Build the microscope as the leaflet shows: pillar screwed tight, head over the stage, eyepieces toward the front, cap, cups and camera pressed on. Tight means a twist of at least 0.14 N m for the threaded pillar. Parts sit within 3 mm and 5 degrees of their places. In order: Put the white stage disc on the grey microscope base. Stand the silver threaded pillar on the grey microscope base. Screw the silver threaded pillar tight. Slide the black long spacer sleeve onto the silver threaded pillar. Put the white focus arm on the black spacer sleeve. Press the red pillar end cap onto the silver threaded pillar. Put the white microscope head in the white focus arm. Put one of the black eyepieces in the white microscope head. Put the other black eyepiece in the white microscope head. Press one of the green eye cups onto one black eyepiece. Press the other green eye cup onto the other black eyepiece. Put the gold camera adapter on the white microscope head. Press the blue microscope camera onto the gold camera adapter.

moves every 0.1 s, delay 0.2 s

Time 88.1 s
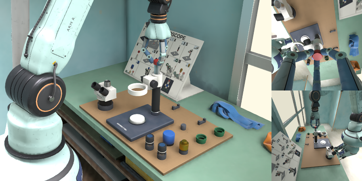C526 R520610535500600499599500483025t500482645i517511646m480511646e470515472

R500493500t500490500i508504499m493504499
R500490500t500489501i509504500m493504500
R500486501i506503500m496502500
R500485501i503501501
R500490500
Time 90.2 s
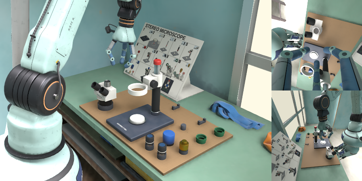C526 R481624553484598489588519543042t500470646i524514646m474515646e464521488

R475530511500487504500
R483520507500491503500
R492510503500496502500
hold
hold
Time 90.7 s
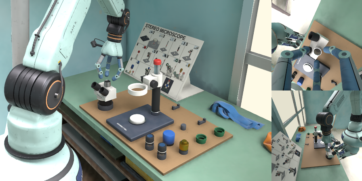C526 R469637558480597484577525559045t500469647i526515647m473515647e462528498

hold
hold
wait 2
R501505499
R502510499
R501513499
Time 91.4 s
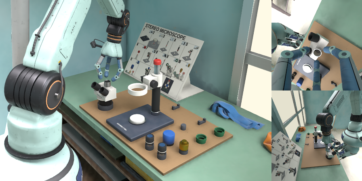C526 R470638558480597485577525559045t500469647i526515647m473515647e463528498

R500513499t500501500i499500500m501500500
R500510500t500506498i492496497m508496497
R500506500t500505500i495497500m504498500
R500503500t500509500i493496500m507496500
Rt500505499i494496498m506496498
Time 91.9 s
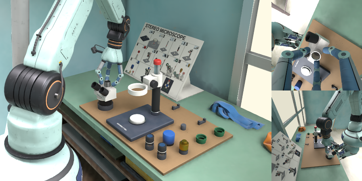C526 R470644557480597484577525559035t500474646i521512646m478513645e464530500

R501501500t500513495i483490492m517490492
Rt500519490i476486485m524486485
Rt500516493i482490490m519489490
Rt500512495i487494494m514492494
Rm514492493
Rm514491493
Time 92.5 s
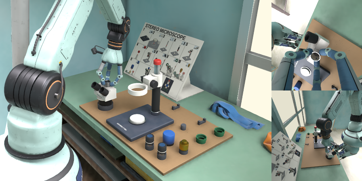C526 R470644557480597485577525559023t500479646i515508645m483510645e464531501

Ri487493493
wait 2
R500498500
R500495500
R500489500t500514494i486492492m515489492
R500482500t500515492i484490490m518488489
R500476499t500517491i481489488m520486487
R500473499t500518491i480488488m521485486
R500477500
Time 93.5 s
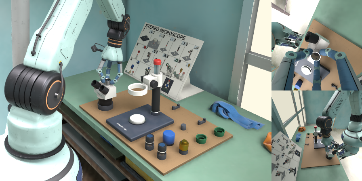C526 R470639557480597485577525559023t500480646i515509645m483510645e463528498

R500485500i481489488
R500491500
hold
hold
hold
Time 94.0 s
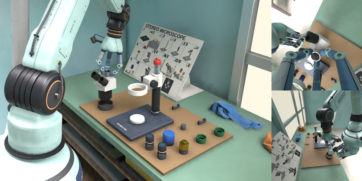C526 R470632557480597485577525559022t500480646i514508645m482510645e462525495

hold
R506487494
R512475487
R518465480499499500500
R522461476
R524458476
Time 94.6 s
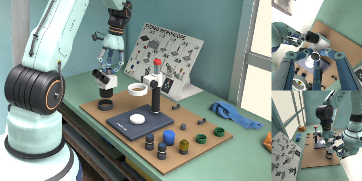C526 R473625554480597485577525559022t500480646i514508645m482510645e462521490

R525457476
R526456476499499500500
R527457475
R528462473498499500500
R530469471
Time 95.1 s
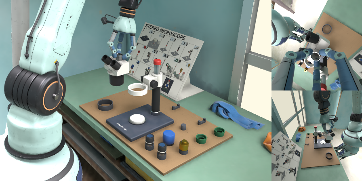C526 R487603540481597484576525560022t500480646i514508645m482510645e462513475

R533485469i482489489m522484486
R532502469499499500500
R522514478
R511517489
R503511497
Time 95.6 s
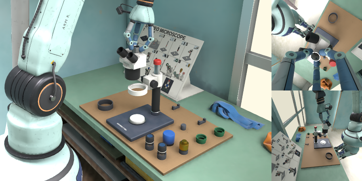C526 R503596524481597483575525561022t500480646i514507644m482510646e465511468

R500502500499500500500
hold
hold
hold
hold
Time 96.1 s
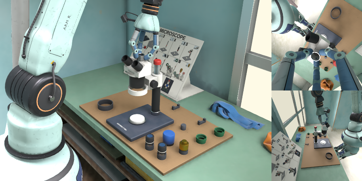C526 R504601523481597482575526560022t500480646i514507645m482510646e466512469

hold
R501500499500499499500
R501502498500498499500
R500502499
R500503500t499518491i482491489m522484485
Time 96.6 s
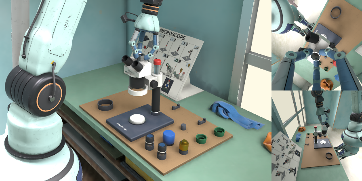C526 R505601522482597482575525561022t500480646i514507645m482510646e466512468

R500508500
R500513500
R500515500
R501515500
R500514500
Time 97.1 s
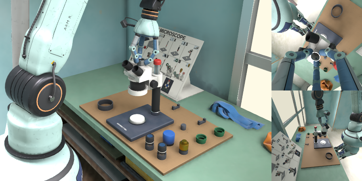C526 R505607522482597482575525562022t500480646i514508645m482509646e467513470

R500513500
R500509500
R500503500
R500499500
hold
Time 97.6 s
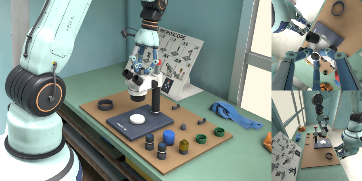C526 R505615522482597482575525562022t500480646i514508645m482509646e469514472

Rt499518490i483491490m522484484
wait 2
R500499500500500500500t500509496i491495496m512491494
Rt500500501i499500500m500500501
R500497500t500498500i502501500m498501500
R500496499t500497500i503502500m497502500
R499492499t500494499i508505500m495503499
R499487499t500494500i508505501m495504500
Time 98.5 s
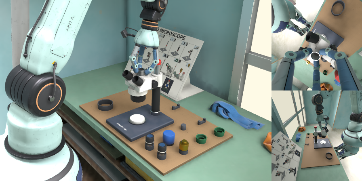C526 R505614522483597482575525562028t500477646i516509645m479511646e468514472

R500482500t500496500m497503500
R500480500
R499487500i502501501
R500495500
hold
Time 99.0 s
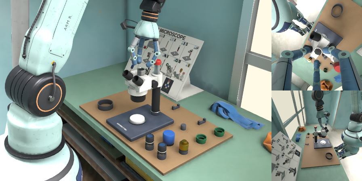C526 R504606522483597482575525562041t500471646i524514646m475514646e466512469

hold
hold
B500497501
B500493503
B501489505
B501484508
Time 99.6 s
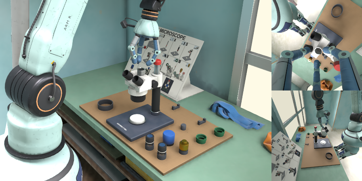C526 R504606522483597482574525562042t500471646i525514647m475514646e467512468

B502479510
B502476511
B502472512
B503470514
B503467516
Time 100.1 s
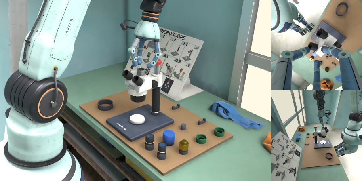C526 R505605514483597481572525564042t500471646i525514647m475514646e470512458

B503465517
B503463517
B503463517
B503463517
B503464517
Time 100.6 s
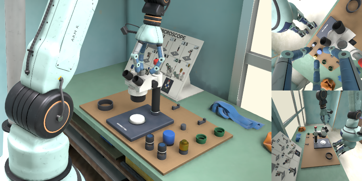C526 R507605500484597480568525569042t500471646i525514647m475514646e475512442

B503464516
B503466516
B503469515
B503471514
B502474512
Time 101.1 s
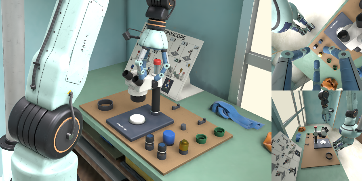C526 R510605486486597479564525573042t500471646i525514647m475514646e482512426

B502478510
B501482508
B501486506
B501491504
hold
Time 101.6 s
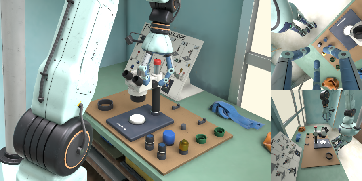C526 R513605477486597479561525575042t500471646i525514647m475514646e486512417

hold
hold
hold
hold
R500514501502500499500
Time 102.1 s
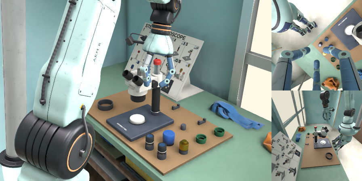C526 R513606476487597479560525576042t500471646i525514647m475514646e486512417

R499531503504500498500t500499501i501501500m499501501
R498544504505500497500
R499551504507500496500t500499500i501501500m499501500
R499554505508500495500m499500500
R499554505508500495500t500499500i501501500m499500500
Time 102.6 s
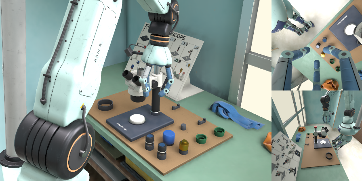C526 R513620477490598484561519577044t500470647i526515647m474515647e488514420

R499553505508500495500
R499552505507500495500
R499541505506500496500
R499528503505500497500
R500514501
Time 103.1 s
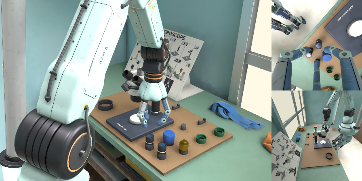C526 R512649480498600497562504578046t500469647i527516647m474515647e492522430

hold
hold
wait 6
R500500501
hold
hold
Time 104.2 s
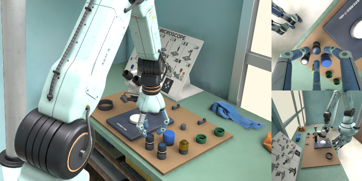C526 R513654481500600500562500578046t500469647i527516647m474515647e493523431

hold
R500507500
R500514500
R501516500500499500500
R501515500t500501500i500499500m501500500
R501511500t500505498i494496498m506497498
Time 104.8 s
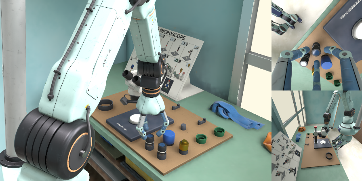C526 R513658481500600500562500578046t500469647i527516647m474515647e494526434

R500507500t500505500i496497500m504498500
R500504500t500506500i495497500m504497500
R500502500t500504499i494497498m506497498
Rt500503500i497498500m503498500
Rt500504501i497499501m503498501
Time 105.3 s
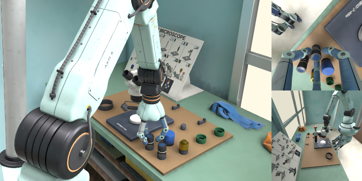C526 R513663481500600500561500579034t500475646i522512646m478512646e495528436

R500500500t500500501i498499501
Rt500497500i497498500m504498500
R500499500i496497500m499500500
R500496500t500505499i496498499m505498498
R499491500t500512496i489494494m512493494
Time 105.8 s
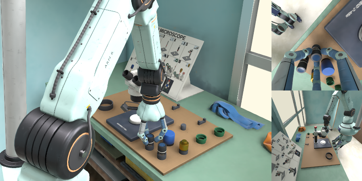C526 R513663481500600500561500579028t500475647i518510647m482510647e495528436

R499486500t500517494i484491490m518489490
R500483500m518489490
R501482500i485491491
R500485500t500515493i484490490m519488489
R500489500t500516492i483490489m520487488
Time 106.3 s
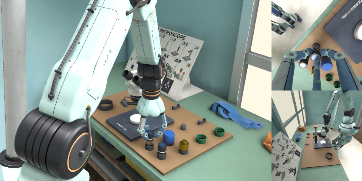C526 R513656481500600500561499579024t500478646i515509646m483511646e493523432

R500494500
Rt500516493i483490490
hold
hold
R501500500
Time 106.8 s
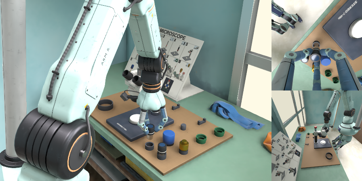C526 R513652481500600500561500579023t500478646i515509645m483511646e492522430

R502500500500501500500 B500500501
R502500499 B500500503
R503500498500501500500 B500500505
R504500497500501500500 B500500507
R506500497500502500500 B500500509
R507499497500502500500 B500500510
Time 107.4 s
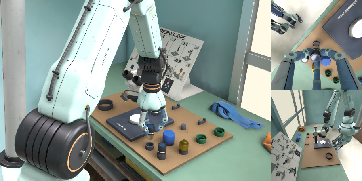C526 R513652481500600500562500579023t500478646i515509645m483511646e492522430

R508499497500502500500 B500500511
R509500496500503500500 B500500513
R509500495500503500500 B500500514
R510500495500503500500 B500500516
R512500494500503500500 B500500517
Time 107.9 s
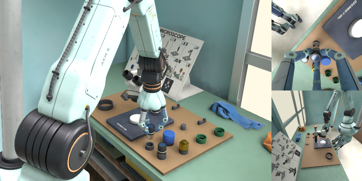C526 R513652481500600500562500578023t500478646i515509645m483511646e492522430

R513500494500504500500 B500500518
R513499494500504500500 B500500519
R513500493500504500500 B500500520
R513500493500504500500t500517492i484491491 B500500521
R515500493500504500500 B500500522
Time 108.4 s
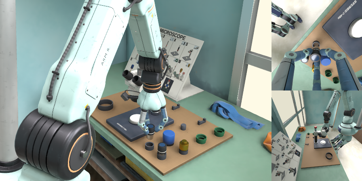C526 R513652481500600500562500579023t500478646i515509645m483511646e492522430

R516499493500504500500 B500500523
R515500492500504499500 B500500523
R515500492500505499500 B500500524
R516500492500505500500 B500500524
R516500492500505500500 B500500524
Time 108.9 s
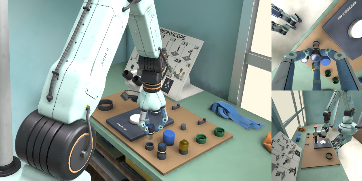C526 R513652482500600501561499579023t500478646i515509645m483511646e491522430

R517500492499505500500 B500500524
R516500492499505500500 B500500524
R516500492500505500500 B500500524
R516499492500504500500 B500500524
R516499492500504500500 B500500524
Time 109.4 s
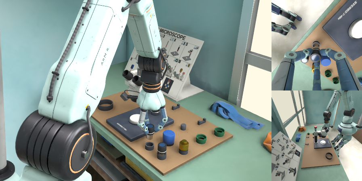C526 R512652482500600500562500579023t500478646i515509645m483511646e491522431

R516500493500505499500 B500500523
R515500493500505499500 B500500523
R514500493500504500500 B500500522
R514500493500504500500 B500500521
R514500494500504500500 B500500520
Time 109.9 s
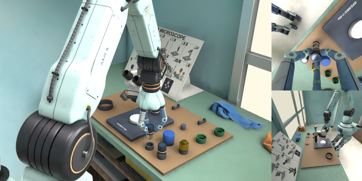C526 R512652482500600500561500579023t500478646i515509645m483511646e490522431

R513500494500503500500 B500500519
R512500494500503500500 B500500518
R511499495500503500500 B500500517
R510499495500503500500 B500500515
R509500495500503500500 B500500514
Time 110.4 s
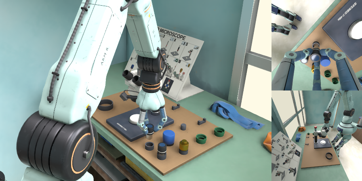C526 R512652482500600500561500579023t500478646i515509645m483511646e490522431

R508500496500503500500 B500500513
R507500497 B500500511
R507500497500502499500 B500500509
R506500498i484492492 B500500508
R504500498500501500500 B500500507
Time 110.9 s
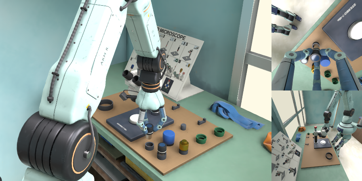C526 R512652482500600500561500580023t500478646i515509645m483511646e489522431

R503500498 B500500505
R502500499500501500500 B500500503
hold
hold
R491491501502500497500
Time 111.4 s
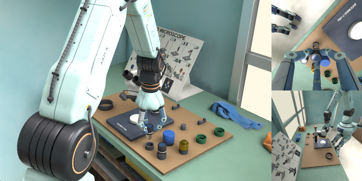C526 R512652482500600500561500579023t500479646i515510646m483511646e489522431

R481482502504500494500
R471474503506501491500
R466469505508501488500
R464466508509501487500
R465466511509501488500
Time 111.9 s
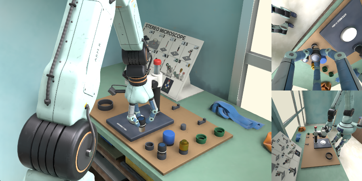C526 R501642484514599509560484578023t500479646i515510646m483511646e479514423

R468466514509501487500
R470464517510501487500
R475464522510501487500
R480466527509501487500
R485468531509501487500
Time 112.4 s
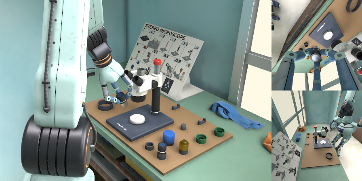C526 R485622493538589526554456572023t500479646i515510646m483511646e468508413

R489469534509501488500
R493474536509501488500
R497481535508501489500
R503495527505500493500
R508506516502500497500
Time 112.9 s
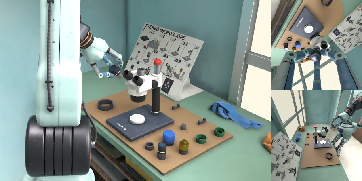C526 R480607512557573537543435563023t500479646i515510646m483511646e462511419

R507507506
R503503501
hold
hold
hold
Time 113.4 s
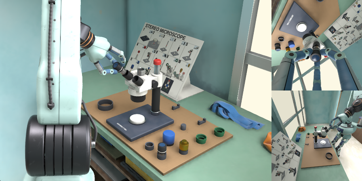C526 R483609516559571538541433561023t500479646i515510646m483511646e462513423

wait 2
R501502500501499500500
R503504500502499499500
R504505500
R505506502
R507509505
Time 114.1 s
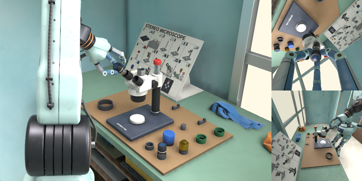C526 R484610516559570540540431561023t500479646i515510646m483511646e462513424

R509512508
R507509507
R503505503
hold
hold
